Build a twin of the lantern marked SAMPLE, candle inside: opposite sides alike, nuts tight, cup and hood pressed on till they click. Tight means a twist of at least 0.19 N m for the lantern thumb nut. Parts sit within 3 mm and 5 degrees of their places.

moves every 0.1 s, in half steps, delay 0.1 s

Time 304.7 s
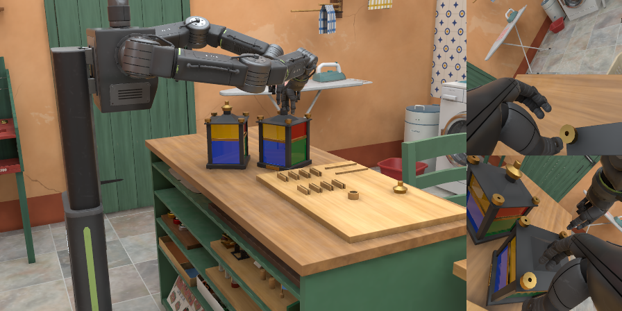C515 R545585704499600500471500596046t513510605i520569606m505568605r491534556l482533550e509540622 L542585752499600500479499402034t513484604i520437605m505438605r492466556l482467550e463515744

R491544505t500504500i500496500m500496500 L496542495501496497500
L496522495
Rt500501500
Rt500506499i500495499m500496499r500500499l500500499
Rt500501500i500499500m500499500l500500499 L497498499
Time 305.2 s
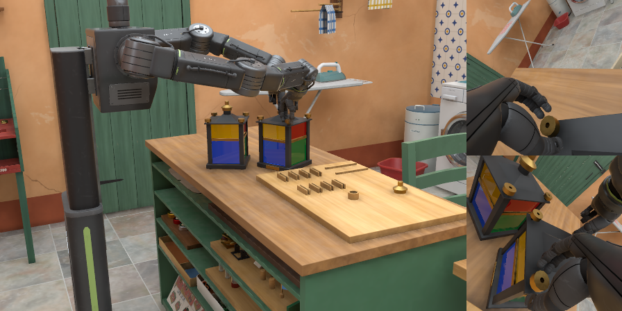C515 R544592706500600500466499594035t513515605i520563606m505562605r491534556l482533550e506544629 L542592751500600500482500402034t513484604i520437605m505438605r492466556l482467550e466522740

Rt500501500m500501500r500501500l500499500
Ri500502500l500500501
hold
R495496497
Rr500499500 L497498497
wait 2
R495498497
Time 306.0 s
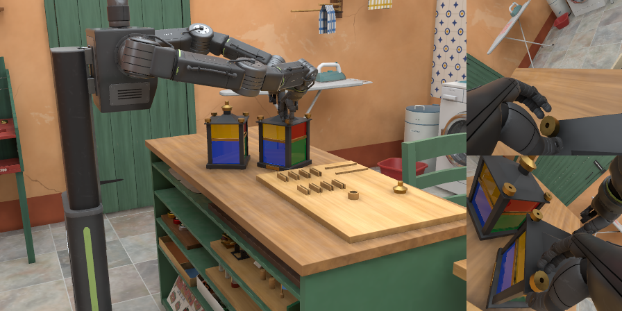C515 R544592706500600500466500594033t513516604i520563605m505563605r492533556l482533550e506544629 L542592751500600500482500402034t513484604i520437605m505438605r492466556l482467550e466522740

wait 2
R497500497t500502500i500499500m500499500 L497500497t500499500
R499502498t500506499i500497499m500497499r500501499l500500499 L495502497t500494499i499502500m500502500r500500499
Rt500505500i500495500m500495500r500501500 Lt500498500i500501500r500501500
Ri500491500m500495500 Lt500496500i500507500m500507500
Rt500502501i500497501m500496501 Lt500497500i500510500m500504500
Rt500503500i500496500m500495500l501500500 Li500504500m500505500
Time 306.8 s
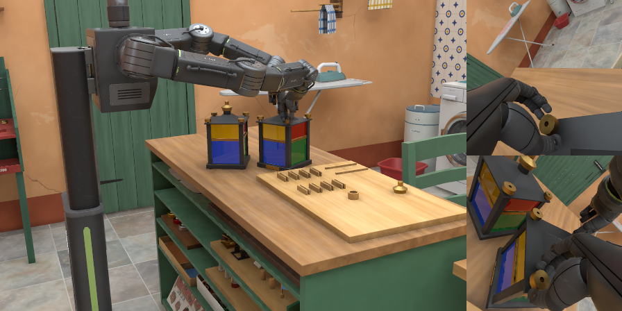C515 R545593706500600500466500594023t513521604i520556605m505558605r492534555l482533550e506544629 L542593750500600500482500402026t513480604i520441605m505442605r492467556l482467550e466522741

Rt500504500i500497500m500495500 Lt500497500i500504500m500505500r500499500
Rt500502500i500499500m500499500 Lt500497500i500499500
Rt500506498i500497499m500498498r500500499 Lt500501500m500501500
Rt501511497i499495499m500496498r500500497l500500498 Lt500497499i499502499m500501499r500500499
Rt501512496i499495498m500495497 Lt500492498i499504499m500503498r500500497l500500498
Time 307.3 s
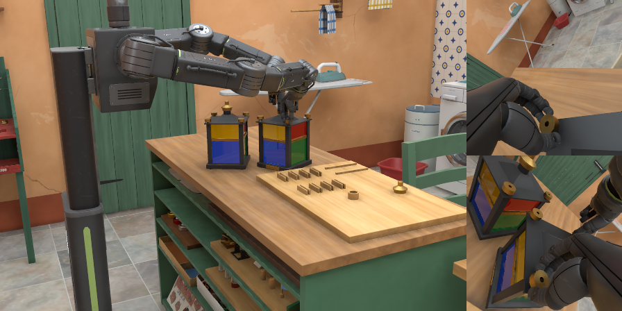C515 R545593706500600500466500594019t513523604i520554605m505555605r492534555l482533550e506544629 L542593750500600500482500402021t513479604i520444605m505446605r492466556l482467550e466522741

R497498497500508500500t501512497i499494498m499494498 L497498497500508500500t500494499m500503499
R497498499499546498500r500500498l501500498 L497498499500546500500t501494499m500503499l500500498
R497498499499592498500r500500498 L497498499500592500500t501494499r500500498l500500498
R495500497500626500500t500512497r500500498l501500498 L497500497500626500500t501493498i500504499m500504498r500500498
R495500497504640501500e514502432 L497500497500640500500t500491498i500505499m500505499r500500498l500500498
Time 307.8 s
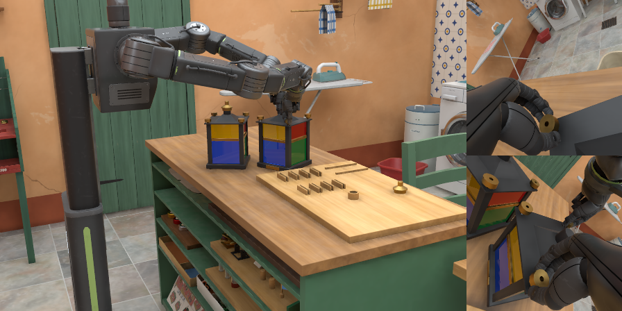C515 R545593706501600498495502600017t514524604i520554605m505554605r492534551l483533546e508545623 L542593751500600500455500411018t513477604i519446605m505447605r492466552l482467547e463520745

R495500497506640500500t500511497r500500498l500500498 L497500497498640501500t500490498i500506499r500500498
R496500499506636498500 L497498497497636499500m500505499r500500498l500499498
R497500499503630497500 L496498495497630499500m500505498r500500498
R497498499503624497500m500493498r500501498l500501499e491494556 L497498497499624496500r500499498l500499498
R497498497501620497500e490472573 L499498496499620496500
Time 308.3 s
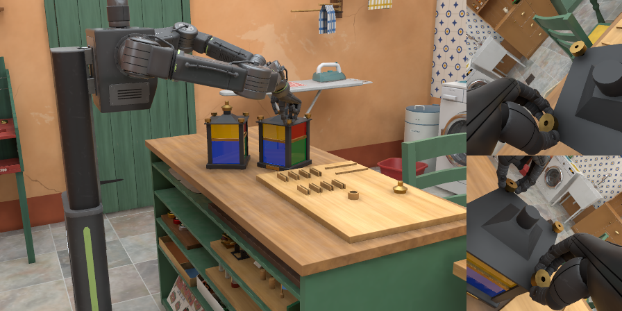C515 R544593706499600499583501556017t512525604i520553605m505555605r492534549l482533544e509545618 L542593750498600500400498493017t512476604i521445605m505446605r492466549l482466544e449522761

R497500497501620497500t501506499i499497499m500496499r500500499e486446593 L499496496499620496500t501495499i499504499m500504499e501600496
R495502497497626499500t500501500i500499500m500499500r500499501l500499501e472412622 L499496498499626496500t500499500i500499500m500501500r500501501l500500501
R497500497497624499500t500499500i500501500m500501500e455398636 L497498497497622497500t500500499i500498500m500498500
R500494494499592496500t500497500i500501500m500500499e459418608 L494500496494590496500t500500499i500498500m500497500
R501490491499544496500t500496500i500502500m500501500 L493500492495542497500t500501500i500498500m500496500
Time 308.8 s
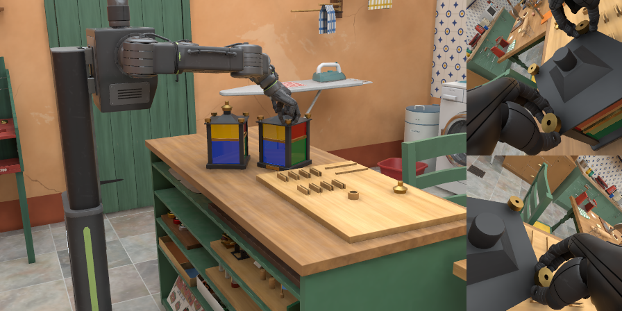C515 R544594707499600500598501479020t512524604i521556605m505559605r492534549l482533545e504530639 L542593751499600501426499567021t513478604i521443606m505445605r492466549l482465544e454537755

R501490491501474496500t500496500i500502500m500501500 L496498493499474498500t500502500i500498500m500497500
R500492494499418498500t500497500i499502500m500502500 L496496493503418501500t500503500i500497500m500497500
R498496494500386500500t500498500m500501500r500500501 L494496494500386500500
R496498495500376500500t501498500i500502500r500500503l500500502 L493496492497376497500m500498500r500500502l501501502
R497498497500376500500r500500503l500500503 L495498491496376495500r499499504l500501503e488440514
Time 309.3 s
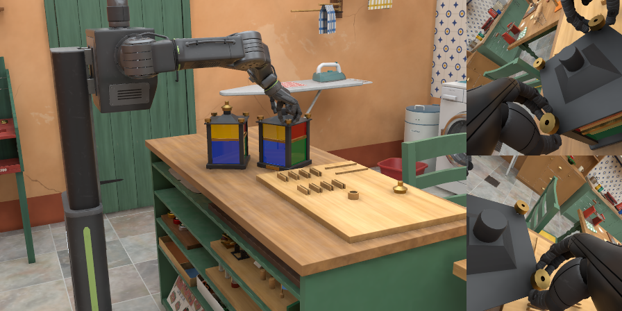C515 R544593706500600499599500515026t511520604i520558605m505560605r492534550l482533545e507525633 L542593751498600502407498536027t513481604i520440606m505441605r492466549l482465544e449535760

R499498496503374501500r500499503l501499502 L498498492497376497500l500501502
R499498496503374501500i500501500m501500500r500500502l501499502 L498498494499376496500r500500503l500500501
R501498496504374501500r500500502l500500501e511516461 L501498497501376497500r500501502l500500501e547474458
R501496497504378499500l500500501e502550474 L501496497503376497500r500500502
R504494499506380498500t500502500i500497500m500497500r500500502l500501502 L500494500503376497500t500499501i499504500m500503500r500500502l500501503
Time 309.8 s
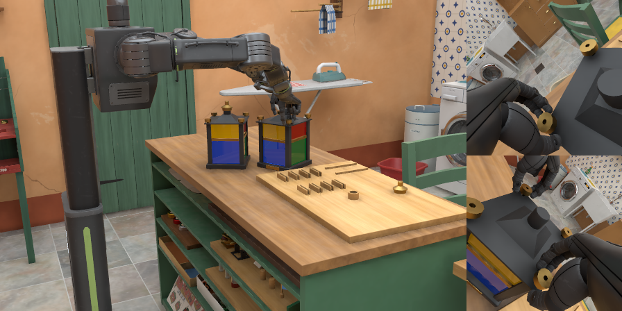C515 R544593706499600498545502589028t512519604i520560605m506560605r492533554l482532548e511527617 L541593750499600499416499445028t513481604i520440606m505440605r492466554l482466548e452524758

R504496499504374499500t500504500i500495500m500495500 L499494498504370499500t500496501i499506500m500505500
R501500497504368501500i500495500m500495500 L497498499502366499500t500496500i500506500m500505500e581518398
R496500499505394503500t500503500i500495500m500495500 L496498495503394501500t500494500i500505500m500505500
Rt500503501i500499500m500499500 L494498496503438501500t500498499i500502499m500501499
R493498498502506499500t500501500i499499499m500499499e499496492 L494494496503508501500t501493499i499503499m500502499r500500499l501500499
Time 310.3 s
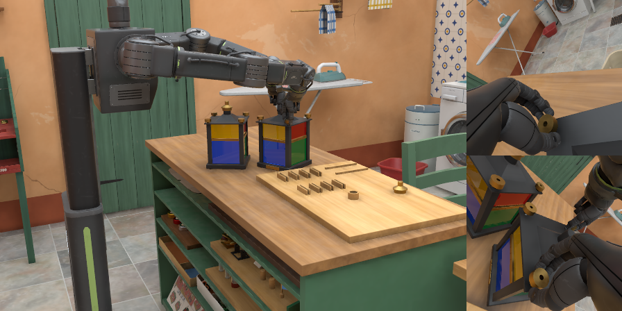C515 R545593706500600499474501596020t512522604i520556606m505555606r492533555l482533550e509539625 L542593750501600500475500403020t512478605i520446606m505445606r492466556l482467550e463525746

R492496496499570498500t501506499i499497499m500497499r500501499l500500499e520472437 L495496497501570502500t502488497i499505498m500504498r500500497l501500498
R492496496499610498500t501510497i499495499m500495498r500500497l500500498 L495496497500610500500t502488497i499506498m500506498
R491498497504622499500t501510497i499494499 L495496497500622500500t502487496i499507498m500506498l501500498
R491498499506622500500i499493498m499494497l501500498 L495496497500622500500t501488497r500500498l501500498
R491498499506622500500r500500498l501500498 L495496497500624500500i499508498r500500498
